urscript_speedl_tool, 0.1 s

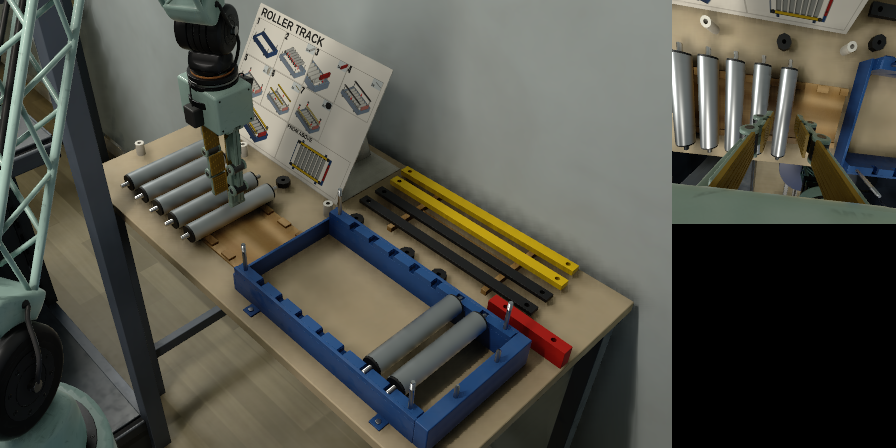R -211 902 1159, 1 100 -1, 68 -2 -73, 43. Camera 990, 0 65 76, 100 0 0

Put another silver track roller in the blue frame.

speedl(in_tool([-0.002, 0.000, 0.006, 0.00, 0.00, 0.00]), a=5)
rq_move(193)
